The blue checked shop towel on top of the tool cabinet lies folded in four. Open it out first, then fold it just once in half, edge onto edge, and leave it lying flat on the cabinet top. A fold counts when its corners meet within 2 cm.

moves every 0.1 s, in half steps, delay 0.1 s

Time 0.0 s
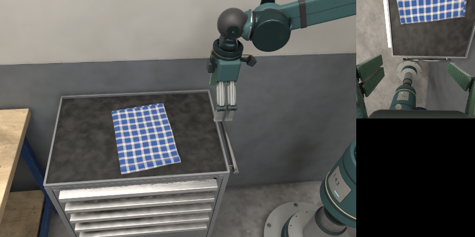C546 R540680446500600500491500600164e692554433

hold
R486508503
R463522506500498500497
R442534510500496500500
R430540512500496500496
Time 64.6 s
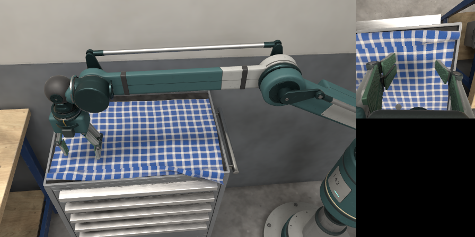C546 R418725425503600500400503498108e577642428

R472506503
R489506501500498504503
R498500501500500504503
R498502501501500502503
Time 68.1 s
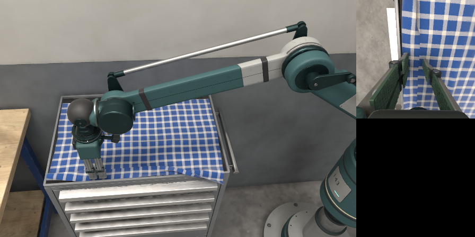C546 R434736413500600501491499600039e589620422

R500502500
hold
R500504500
hold
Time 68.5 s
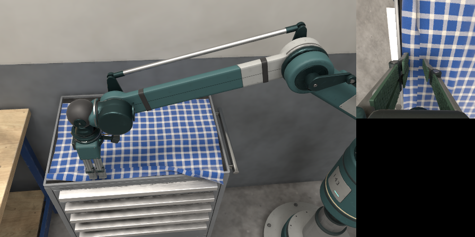C546 R434736413500600502491498600039e589620422

hold
R498504501503500501490
R498506501501500502480
R500506496
R499506494500500500471
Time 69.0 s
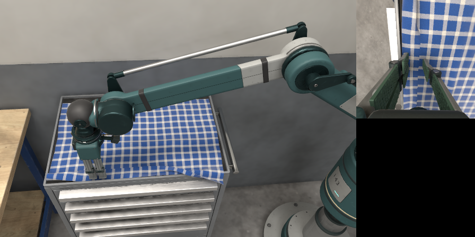C546 R434736413500600502491498600039e589620422

R499506489
R501504493503500501490
R501504488503500501494
R501504488500500500495
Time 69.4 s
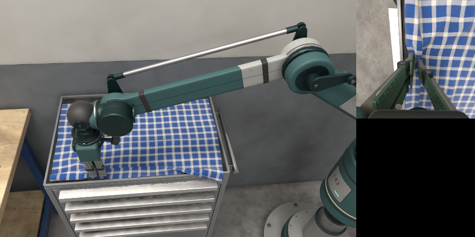C546 R434737411499600502491498600006e589620421

R501502488
R502502487
R502502490
R499502494
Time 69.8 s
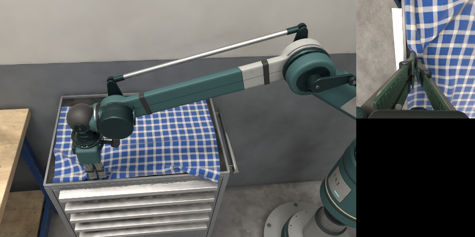C546 R434737408500600502491498600003e590620420

hold
R501502497
hold
hold
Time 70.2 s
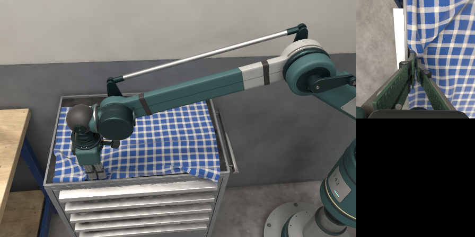C546 R434737408500600502491498600003e589620420

R501486497
R501472493502500499500
R501470486510500502500
R500480475517500502500
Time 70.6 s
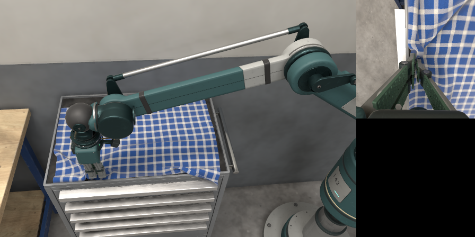C546 R434733407500600504491496599003e591619418

R504488469526500502500
R503496467530500502500
R502502461533500503500
R502506461536500504500
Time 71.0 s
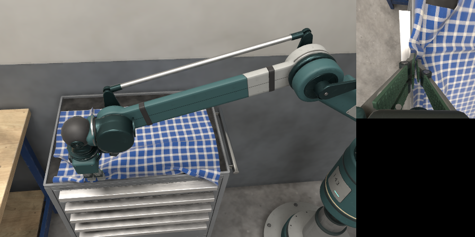C546 R435730400498598522491478597003e591620408

R503512458533500503500
R505512459530500502500
R502514465526500502500
R503512471522500502500
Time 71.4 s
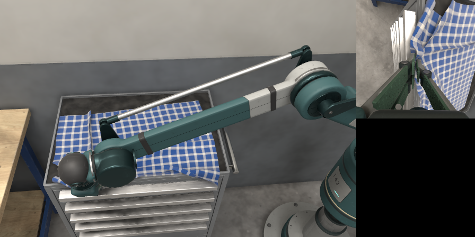C546 R436732393496591541492459591002e590625400

R501506486
R501502493504500500500
hold
R500500500
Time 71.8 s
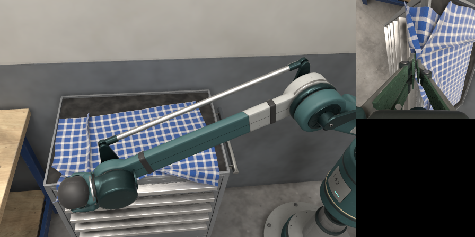C546 R436734389495587550492450586002e589628395

hold
R500500500
hold
hold
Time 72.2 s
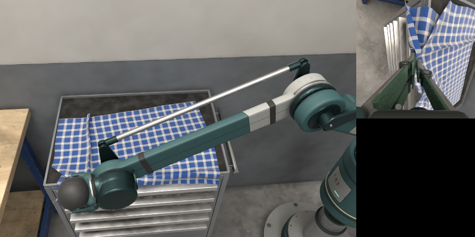C546 R436734389495587550492450586002e589628395

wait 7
R500500500500500500525
hold
hold
hold
hold
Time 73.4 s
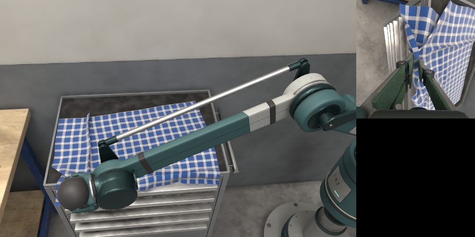C546 R436734389495587550492450586023e589628395

hold
hold
hold
R500502500
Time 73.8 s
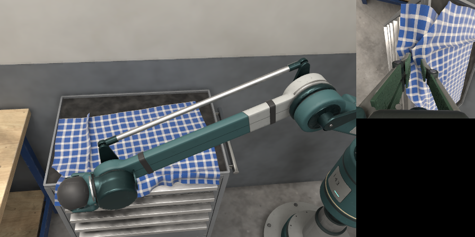C546 R436734389495587550492450586028e589628395

R501508497
R501516493
R501522484
R501522477
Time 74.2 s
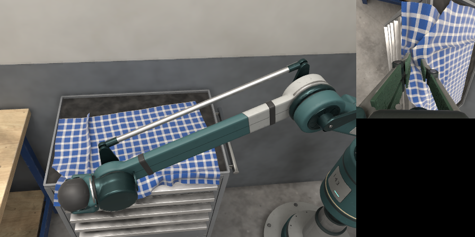C546 R436736388495587550492450586028e589630394

R503514471
R503502471
R507476478
R514452488
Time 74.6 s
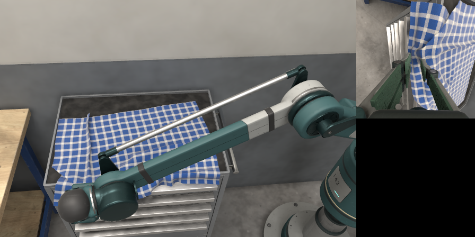C546 R437738382495586550492450586028e589631391

R520430494
R520422499500502500506
R515426519498510501500
R505440545496518505523
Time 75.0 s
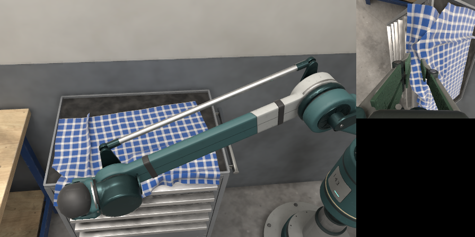C546 R440725381496587550493450586028e593624391

R492468570490534507500
R485492583486548512539
R475508599484554513500
R475508603484554513519
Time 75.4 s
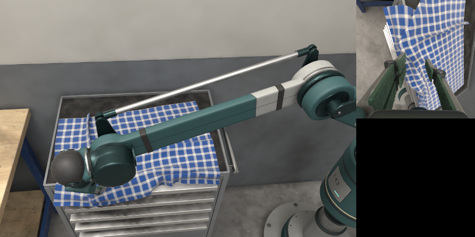C546 R439717397503590543522458588067e590623403

R471512608484552513500
R473510607484552513520
R473510607485552515500
R472512605485552515520
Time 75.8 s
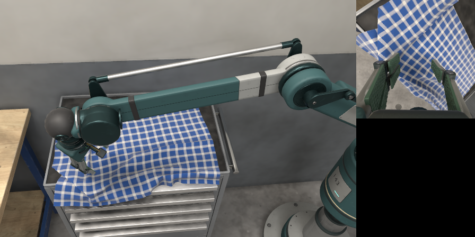C546 R433718417509595531556470577096e586627414

R473510607485552515500
R473510607485552515520
R473510603485550515500
R474510597485548515515
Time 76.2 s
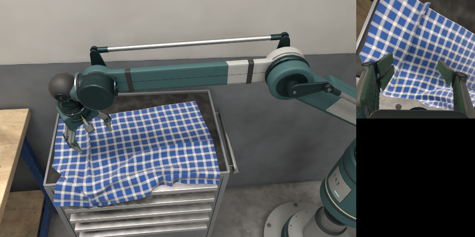C546 R426721443508599514588486546132e581634434

R476508587487544514500
R479508576488536511507
R483506558491528509500
R488504547493522508500
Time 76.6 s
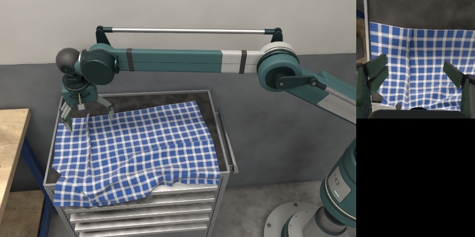C546 R422723460504600503598496520150e580638443

R494502523497512506500
R498500510
hold
R500500500
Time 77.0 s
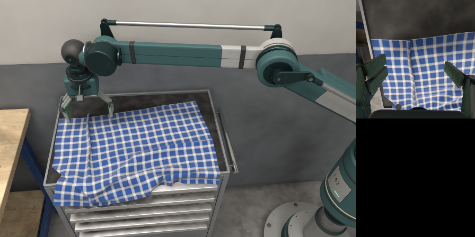C546 R420723466500600499600500509150e580638447

R499504498502500499500
R497528499
R498554501
R499564503501500502500
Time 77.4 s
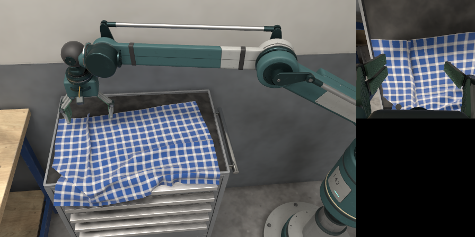C546 R420727466500600500600500509149e580639447

R498562501
R500550500
R500536500
R500518500
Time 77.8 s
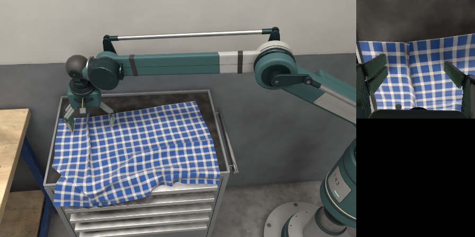C546 R420739467499600501600501509150e579640447

hold
hold
hold
R500504500
R501506502499498498500
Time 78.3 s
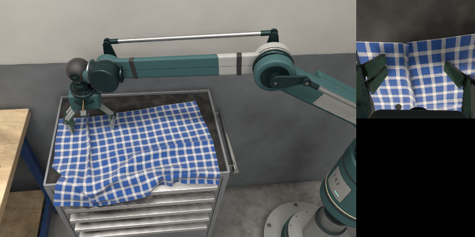C546 R420741466500600500600500509150e578641447

R499506519
R496504536500500500500
R497506554
R496506561
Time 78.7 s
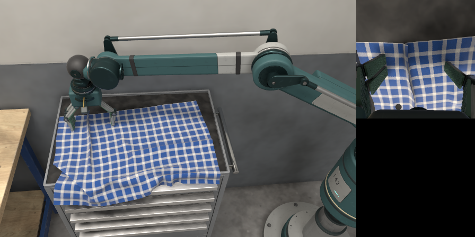C546 R419741472500600500600500510150e578643449

R493504569
R493504569
R494506566
R495506564
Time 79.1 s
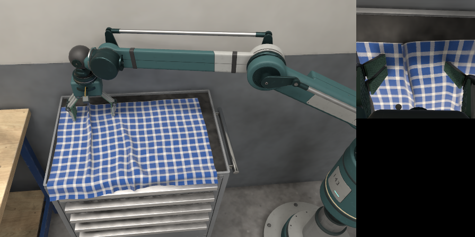C546 R418741486500600500600500510150e577649456

R496504552
R497504538
R498506522
hold
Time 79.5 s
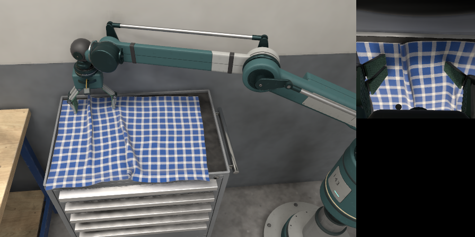C546 R417741496500600500600500510150e575656461

hold
hold
R499504503
hold
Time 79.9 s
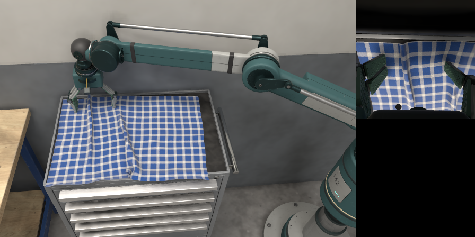C546 R417741496500600500600500510150e575656461

R500506500
hold
hold
hold
hold
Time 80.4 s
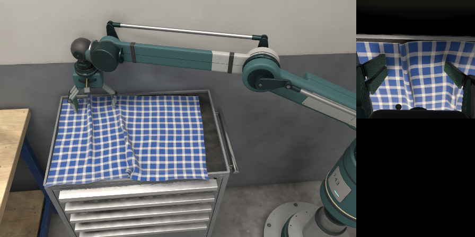C546 R417741496500600500600500510150e575656461

R500478500
R504450498
R512426496
R519424492500498500500
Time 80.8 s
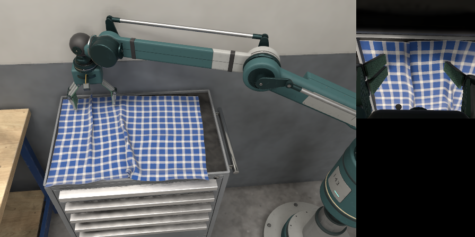C546 R418734496500600500600500510149e576655461

R523446492500494500500
R513480495
hold
R500500500500500500500
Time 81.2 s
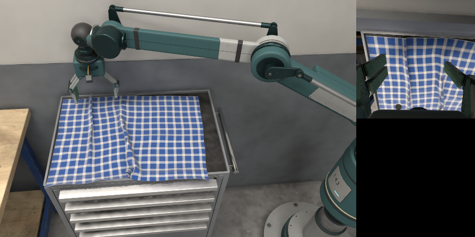C546 R421725495500600500599500512149e580644460

R518500495500492500500
R541502488500482500500
R562500481500476500500
R576500476499470498500
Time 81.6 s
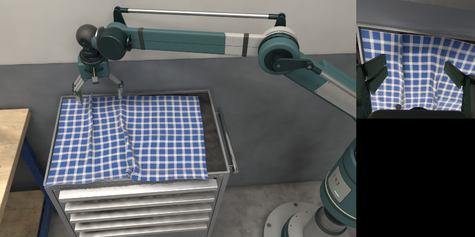C546 R427725493499600500598501521149e584635459

R585500473499464498500
R592500472501462497500
R600498470500460496500
R607500466499456494500
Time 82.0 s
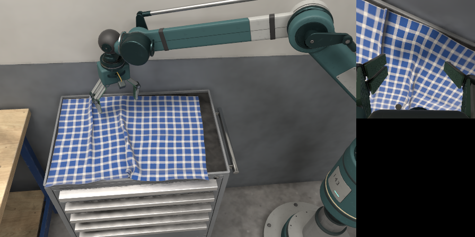C546 R447726487497600501588502547149e599610455

R615500465499452494500
R618502463499450494500
R618502463499452494500
R618502463499452494500
